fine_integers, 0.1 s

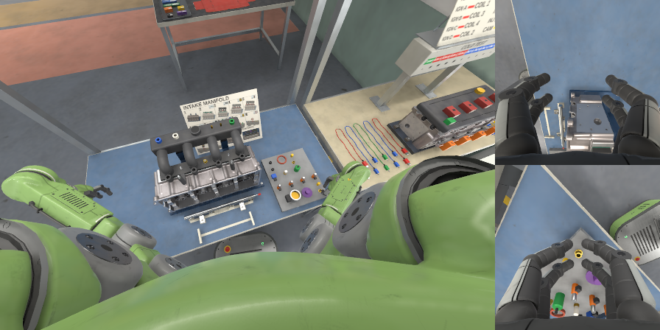R 328 -460 48, 7 0 -100, -81 58 -6, 12, tips 18 -14 147, 18 14 147, -18 14 147, -18 -14 146. L 334 517 237, 0 -1 -100, 98 18 0, 84, tips 18 50 146, 18 -50 147, -18 -50 147, -18 50 147. Base. Camera 94 -9 917, 45 -6 -89, -14 -99 0
32765,-45954,4781,-14140,27358,-495,1229,1824,-1409,14678,1842,1420,14690,-1842,1401,14684,-1842,-1406,14649,33435,51696,23720,20032,24152,-56,8385,1841,5019,14633,1842,-4966,14691,-1842,-4980,14694,-1842,5037,14671,0,0,0

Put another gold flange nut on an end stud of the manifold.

32760,-45827,4542,-14143,27355,-491,1233,1823,-1415,14678,1842,1426,14686,-1842,1408,14679,-1842,-1356,14645,33438,51707,23711,20030,24146,-56,8434,1841,4996,14634,1842,-4997,14690,-1842,-5011,14693,-1842,5046,14672,10,14,0
